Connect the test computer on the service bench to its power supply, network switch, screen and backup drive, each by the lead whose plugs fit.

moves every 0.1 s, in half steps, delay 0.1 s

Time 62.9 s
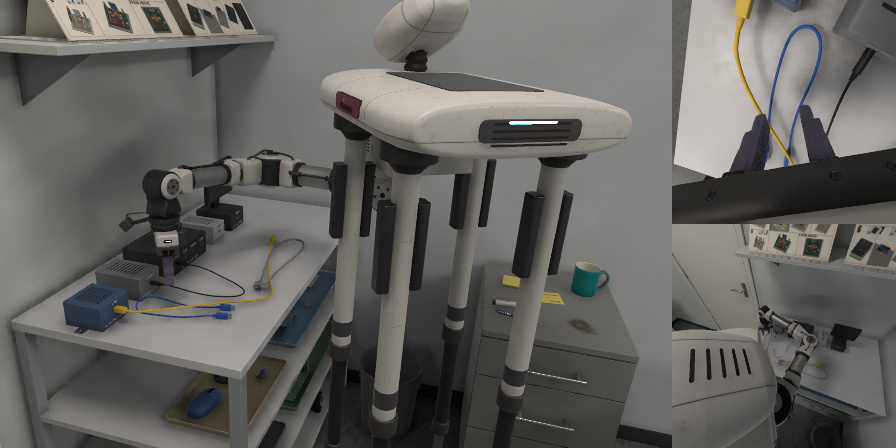C521 R409651536502600493461507592030e460602614

R538502531498470495500
R540502530496470495500
R542502531497470497500
R542502531497470497505e525506537
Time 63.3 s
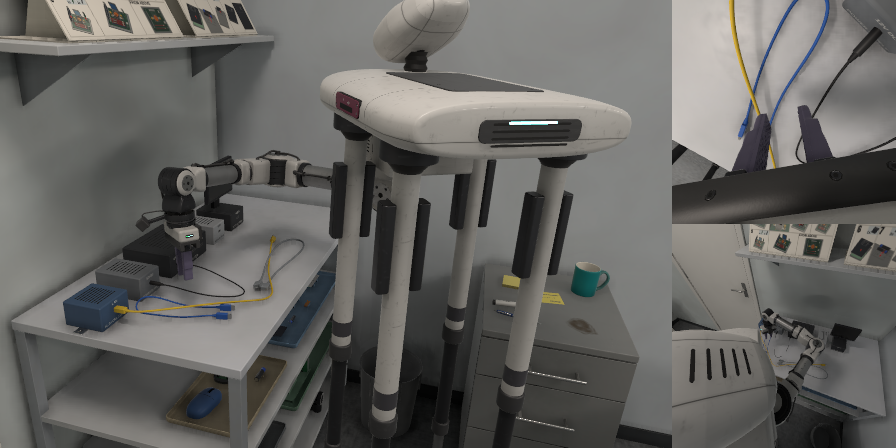C521 R417651543506599491442511581030e464604622

R544502531496472495500
R544504531498472495500
R545506532498470495500
R543504533497470493500
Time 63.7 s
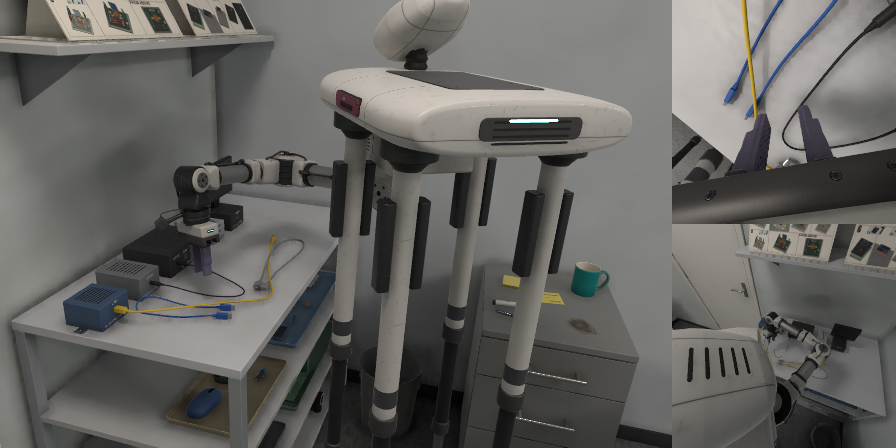C521 R426652549510599490427514567035e470606630

R544504535497472493500e527508532
R543506533497472493500
R541508534497470493500
R541508532497470493503e527506527
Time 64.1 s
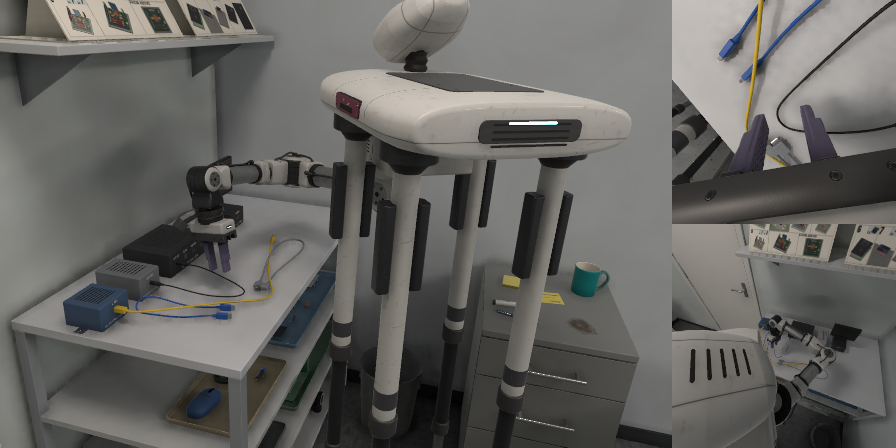C521 R435653556516598491415519550035e475609636

R542510531497472493500e527488527
R541510534498472495500e527474527
R540512535499470492500
R536516537499472492496e524498520
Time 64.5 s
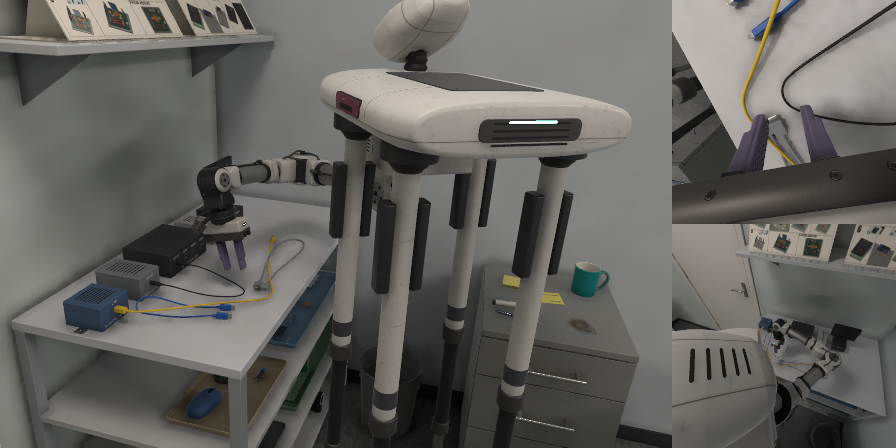C521 R444655563522597492408524530037e481607642

R530520533499476492500e521490517
R526524528499478494500e518476516
R521520522500482496500
R514512516500488496500
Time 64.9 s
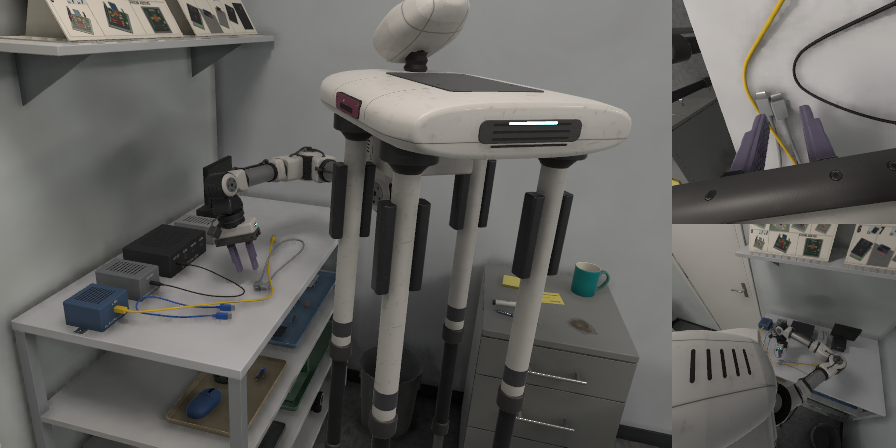C521 R451659570529596496405529512033e486605646

R508508508
hold
R500500500
hold
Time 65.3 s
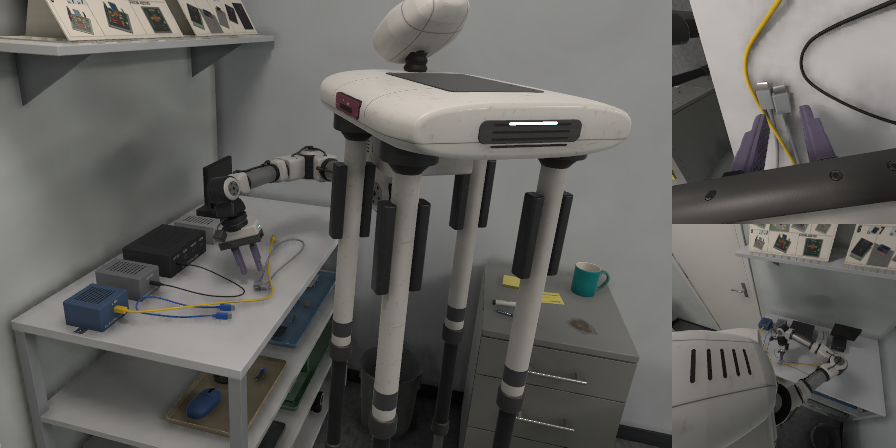C521 R452661572531595498405531507033e487605647

hold
R502506499499502498503
R504516500498506496495
R509526500498508496500
R511530500497506497491e509514505
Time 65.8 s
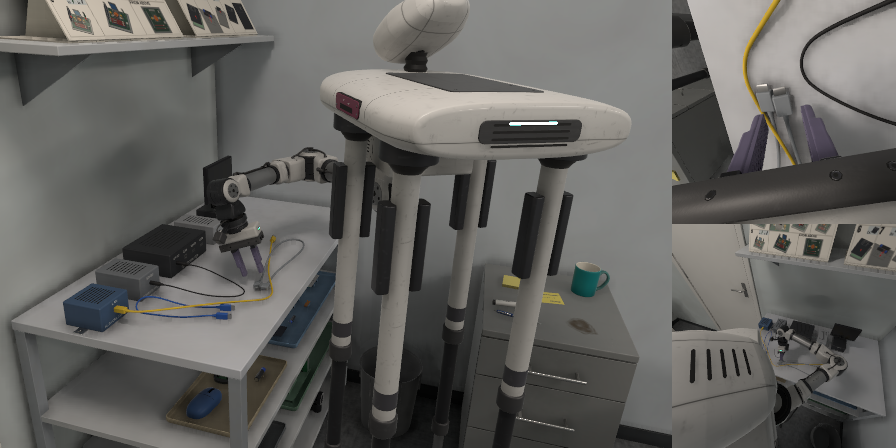C521 R453663572532595496406532510036e487606647

R513532499497504497500
R513532499
R511524500
R506516499
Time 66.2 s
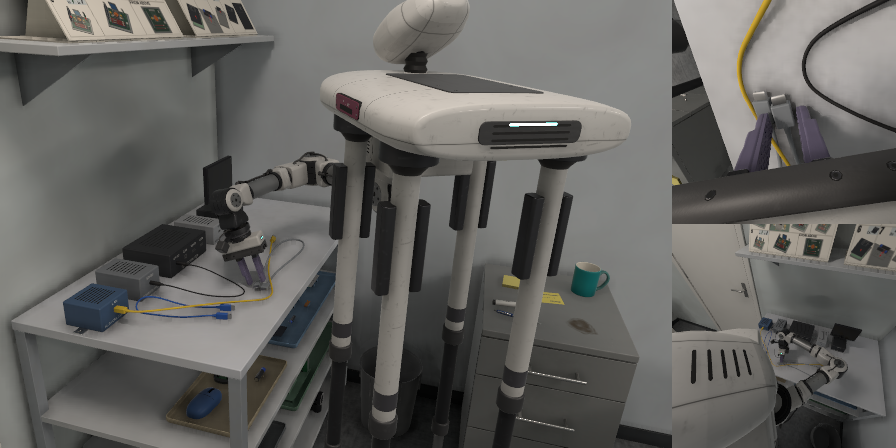C521 R456669572534594494407534512027e489610648

hold
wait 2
R502504499500500500496
R502506499
hold
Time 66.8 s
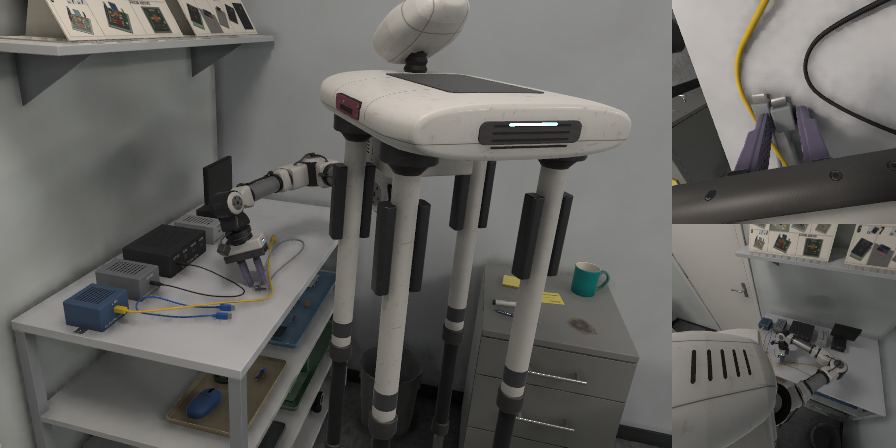C521 R456670572533594494407534512027e490611648

hold
hold
hold
hold
hold
